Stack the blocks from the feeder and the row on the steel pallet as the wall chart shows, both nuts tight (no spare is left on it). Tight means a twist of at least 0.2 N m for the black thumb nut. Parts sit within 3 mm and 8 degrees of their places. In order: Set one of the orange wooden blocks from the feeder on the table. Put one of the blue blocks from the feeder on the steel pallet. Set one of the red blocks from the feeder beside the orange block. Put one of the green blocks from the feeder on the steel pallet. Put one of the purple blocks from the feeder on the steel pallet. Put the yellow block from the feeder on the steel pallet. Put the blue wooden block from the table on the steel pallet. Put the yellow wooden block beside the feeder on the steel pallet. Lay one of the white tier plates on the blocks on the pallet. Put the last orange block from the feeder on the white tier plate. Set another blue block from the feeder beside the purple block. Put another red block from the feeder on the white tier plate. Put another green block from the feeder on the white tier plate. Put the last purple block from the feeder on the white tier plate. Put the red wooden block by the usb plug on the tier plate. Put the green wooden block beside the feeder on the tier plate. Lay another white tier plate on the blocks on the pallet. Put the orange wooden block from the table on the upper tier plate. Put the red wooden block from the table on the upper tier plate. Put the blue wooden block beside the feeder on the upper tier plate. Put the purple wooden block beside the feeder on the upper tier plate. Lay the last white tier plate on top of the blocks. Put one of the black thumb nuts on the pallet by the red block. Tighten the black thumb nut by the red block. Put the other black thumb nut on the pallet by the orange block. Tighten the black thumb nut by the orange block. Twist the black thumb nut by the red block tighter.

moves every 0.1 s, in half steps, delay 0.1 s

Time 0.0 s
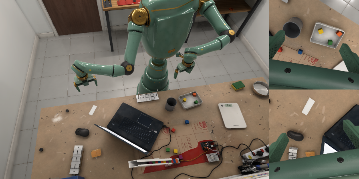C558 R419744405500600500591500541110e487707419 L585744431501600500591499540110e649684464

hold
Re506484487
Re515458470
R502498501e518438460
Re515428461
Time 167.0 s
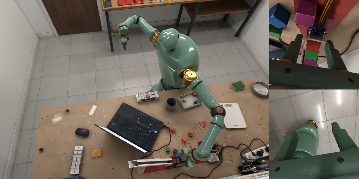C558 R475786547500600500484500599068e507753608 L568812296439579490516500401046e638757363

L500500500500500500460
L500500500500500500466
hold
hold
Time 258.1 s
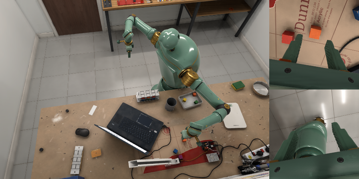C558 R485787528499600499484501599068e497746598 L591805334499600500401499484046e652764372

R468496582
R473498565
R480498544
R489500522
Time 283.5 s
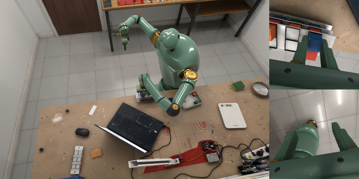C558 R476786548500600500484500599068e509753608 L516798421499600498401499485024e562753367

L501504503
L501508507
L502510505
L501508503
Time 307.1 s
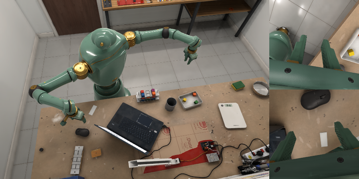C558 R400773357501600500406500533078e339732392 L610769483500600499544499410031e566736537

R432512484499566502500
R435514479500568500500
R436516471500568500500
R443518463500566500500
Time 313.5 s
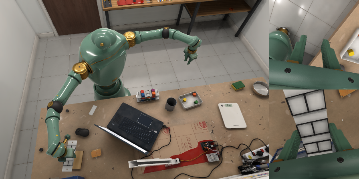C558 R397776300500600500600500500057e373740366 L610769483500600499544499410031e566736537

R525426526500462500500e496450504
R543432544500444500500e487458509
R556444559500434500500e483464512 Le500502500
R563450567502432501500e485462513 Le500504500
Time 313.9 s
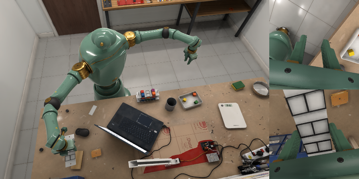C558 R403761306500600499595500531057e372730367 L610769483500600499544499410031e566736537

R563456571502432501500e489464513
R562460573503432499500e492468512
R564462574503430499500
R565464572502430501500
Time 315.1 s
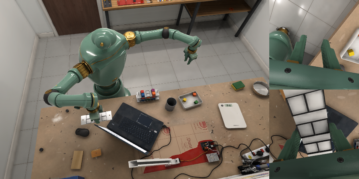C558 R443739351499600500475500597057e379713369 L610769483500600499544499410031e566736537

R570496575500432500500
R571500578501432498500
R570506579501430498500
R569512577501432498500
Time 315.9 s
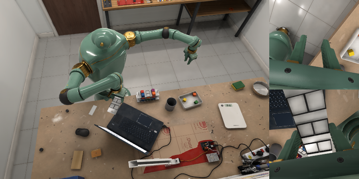C558 R472743382499600499405500531057e403708367 L610769483500600499544499410031e566736537

R565544568501432498500
R564548565501432498500
R562550564501432498500
R562552564501430498500
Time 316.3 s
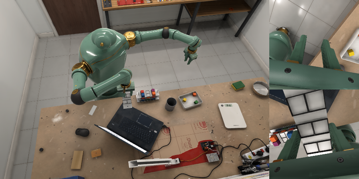C558 R485752395500600498402499481057e418710368 L610769483500600499544499410031e566736537

R560554563503432499500
R560554563503432499500
R560554563501432498500
R558554562502432496500
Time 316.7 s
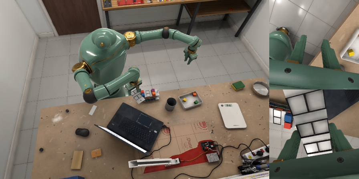C558 R498764408500600499424499436057e434714372 L610769483500600499544499410031e566736537

R557554564502432496500
R557554566501432498500
R558552567501432498500
R559552565502432496500
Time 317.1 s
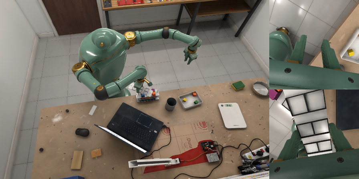C558 R510775421500600499464499407057e449719380 L610769483500600499544499410031e566736537

R554546558502438496500
R547538550501448498500
R536528540501460498500
R525522530501472498500
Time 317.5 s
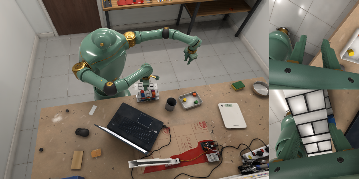C558 R521784433500600500505500400057e461723390 L610769483500600499544499410031e566736537

R514512516501484498500
hold
hold
R499498502
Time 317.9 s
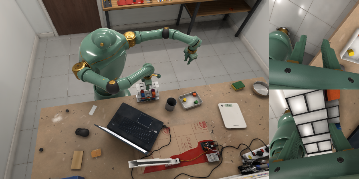C558 R524787435501600500516500401057e464725394 L610769483500600499544499410031e566736537

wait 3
R497498501
hold
hold
R499500502
hold
R501502489
R504506469
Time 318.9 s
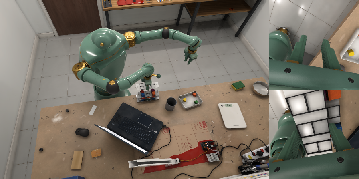C558 R524787436501600500515500401057e464725394 L610769483500600499544499410031e566736537

R506510456
R505508458
R505506471500498500500
hold
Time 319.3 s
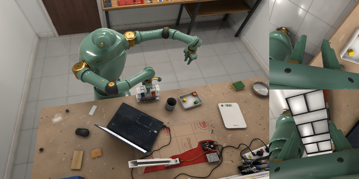C558 R525789428501600500515500401057e462726391 L610769483500600499544499410031e566736537

R499498497
hold
hold
hold
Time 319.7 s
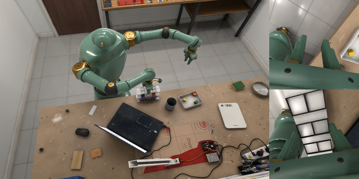C558 R525789426501600500516500401057e462726391 L610769483500600499544499410031e566736537

R499502502
hold
R499504502
R499504502
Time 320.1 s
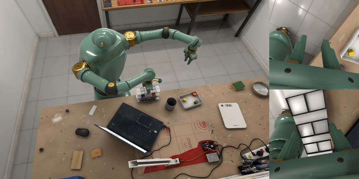C558 R525789426501600500516500401057e462727391 L610769483500600499544499410031e566736537

R499506502500498500500
R500504500500496500500
R500504500
R498504499500500500500
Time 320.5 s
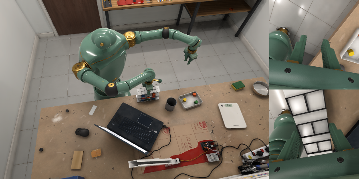C558 R525790427502600500518500402057e462727391 L610769483500600499544499410031e566736537

R497504501500504500500
R497504501501508503500
hold
R499504502
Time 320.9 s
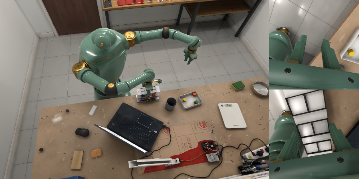C558 R525791426502600501515500401057e462728390 L610769483500600499544499410031e566736537

R498500504500500500500
R498500504500498500500
hold
hold
R499520502
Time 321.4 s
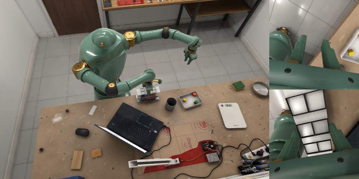C558 R525792426501600500516500401057e462728391 L610769483500600499544499410031e566736537

R499536502
R499528502
R501510503
hold
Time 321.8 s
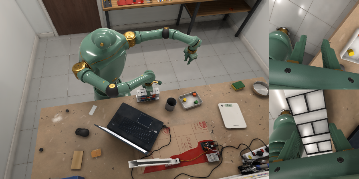C558 R525795426501600500516500401057e463730391 L610769483500600499544499410031e566736537

hold
R495508497
R492506494
R492506494
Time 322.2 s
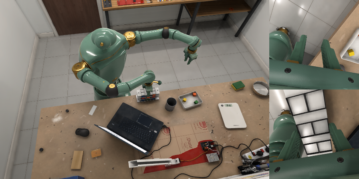C558 R525796426501600500516500401057e463730391 L610769483500600499544499410031e566736537

R495504497499500502500
R500504504
R505504513
R505504512
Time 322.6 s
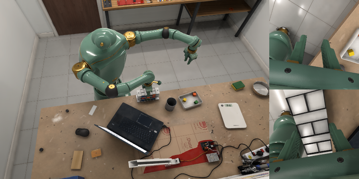C558 R525796426502600500516500401057e462731390 L610769483500600499544499410031e566736537

hold
R498506504
R496506500
R496504500
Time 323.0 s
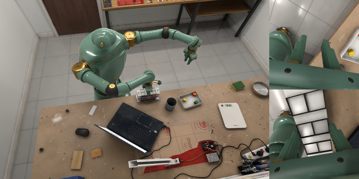C558 R526796426502600500516500401057e463730391 L610769483500600499544499410031e566736536

hold
hold
R496506503501500503514
R496506503501500503511
hold
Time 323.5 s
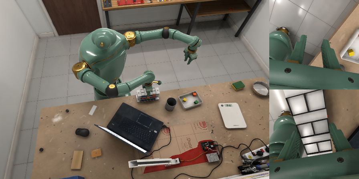C558 R526796426502600500516500401057e462731390 L610769483500600499544499410031e566736537

hold
R498494499
R496474498
R488454496
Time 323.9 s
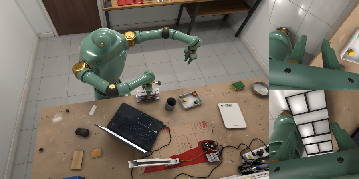C558 R525796427501600501516500401068e463731391 L610769483500600499544499410031e566736537

R465444485
R441444471
R422452459500502500500
R411464454500502500478
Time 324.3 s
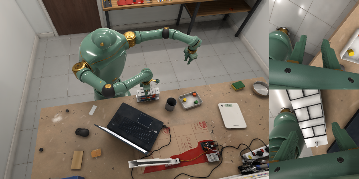C558 R519786423501600500516500401068e456724385 L610769483500600499544499410031e566736537

R405476448
R405482448499504502500
R404484450
R401484449501502503500
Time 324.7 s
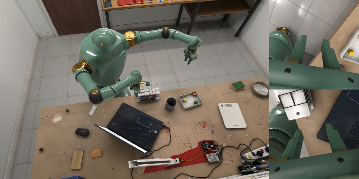C558 R500780413502600500514500401046e438719373 L610769483500600499544499410031e566736537

R399486448501502503500
R397486447
R399484448499502502500
R399482448499504502500
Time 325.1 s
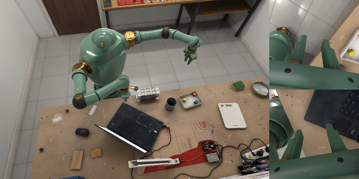C558 R479777402502600500512500401046e416718365 L610769483500600499544499410031e566736537

R400484446
R400486446501502503500
R402488445501502503500
R405490444
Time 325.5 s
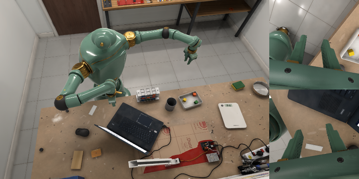C558 R458774390502600500510500401046e389720364 L610769483500600499544499410031e566736537

R403494443499502502500
R401498444499504502500
R399500448
R401502451498502504500
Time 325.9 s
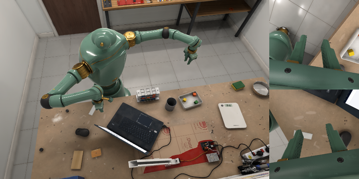C558 R438772378502600501508500400046e365727371 L610769483500600499544499410031e566736537

R401508451498502504500
R402512449
R402516449499502502500
R404516450499504502500
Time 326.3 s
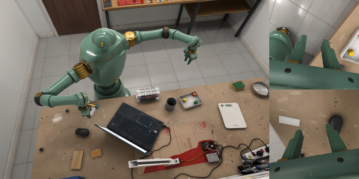C558 R418774367502600500507500400046e348739382 L610769483500600499544499410031e566736537

R405520448
R403522448
R401524449500502504500
R400526450498504504500e469498545
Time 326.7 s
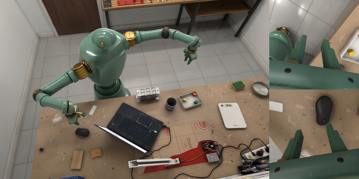C558 R398778357502600500506500400046e339746393 L610769483500600499544499410031e566736537

R401528449e476490539 Le499496502
R401528447499502502500e484492528
R404528446499502502500e489500517
R406528447e495500511
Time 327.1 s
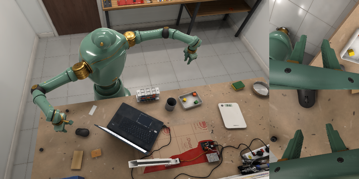C558 R377784346501600501504501400046e333746401 L610769483500600499544499410031e566736537

R405528448499504502500e498498504
R405530448e503498495
R407530445e507498486
R408532448496502503500e510498480
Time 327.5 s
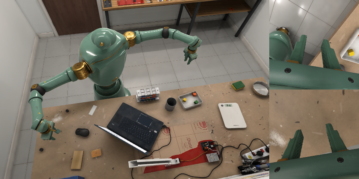C558 R358790334502600501502501400046e333746402 L610769483500600499544499410031e566736537

R406534451e512500475
R407536454499502502500
R418544457499502502500
R432550462
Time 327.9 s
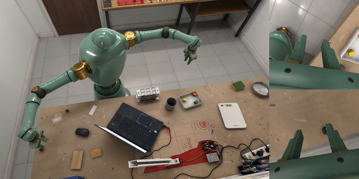C558 R339797324502600501500501400046e336745396 L610769483500600499544499410031e566736537

R452548474496502503500
R471542486
R487524496
R495508497
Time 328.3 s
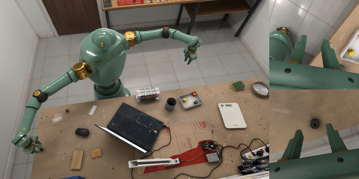C558 R329807318501600500499500400046e341744390 L610769483500600499544499410031e566736537

hold
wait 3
R500498500
hold
hold
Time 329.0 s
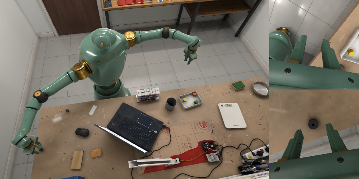C558 R328808318500600500499500400046e341744389 L610769483500600499544499410031e566736537

R500500500
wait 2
R496516503
R493534505
R493542505
R496540503
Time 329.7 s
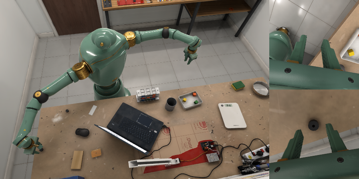C558 R328812318500600500499500400046e342745389 L610769483500600499544499410031e566736537

R499534502500502500500
R499522502
R497510501
hold
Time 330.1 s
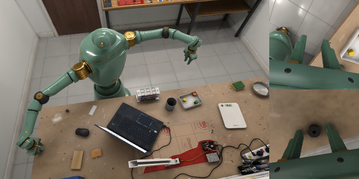C558 R327819319500600500498500400046e343745387 L610769483500600499544499410031e566736537

R500500500
R502500501500500500460
R500500500500500500460
R499498502500500500475
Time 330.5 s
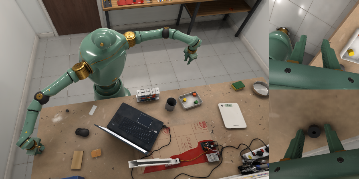C558 R327820319500600500498500400025e343745387 L610769483500600499544499410031e566736537

hold
R500496500
R500478500
R502458501
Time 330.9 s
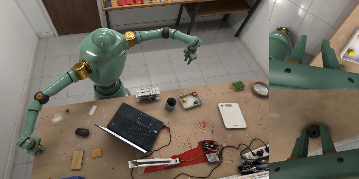C558 R327819319500600500498500400023e343745387 L610769483500600499544499410031e566736537

R499450502
R499454502
R500472500
R500490500
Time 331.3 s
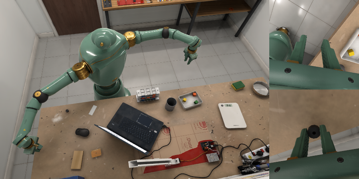C558 R327810319500600500498500400023e341744389 L610769483500600499544499410031e566736537

hold
hold
R499478502
R503456504
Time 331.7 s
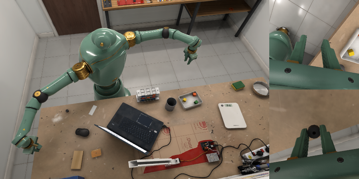C558 R327809318500600500498500400023e341744389 L610769483500600499544499410031e566736537

R513444513e487500522
R530446526e477506533
R548452546e468508551
R566460561e465510556
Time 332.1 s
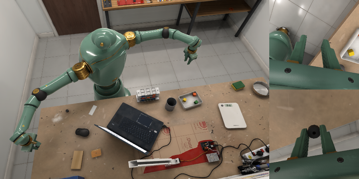C558 R330799321500600499498499400023e338744394 L610769483500600499544499410031e566736537

R573472569
R577484569
R579492570
R579496570e485516539
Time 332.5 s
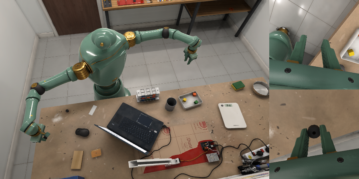C558 R345792334499600499498499400023e331746406 L610769483500600499544499410031e566736537

R578496572e489516530
R580496573e491514527
R580496573e494510521
R579496570e498514513
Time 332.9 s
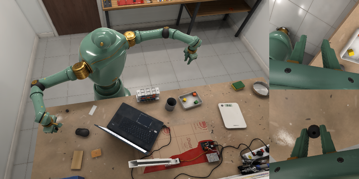C558 R361791349499600499498499400023e328748413 L610768483500600499544499410031e566735537

R582494569e500512504
R580492569e502512496
R574492568e505512489
R567494562e508512484
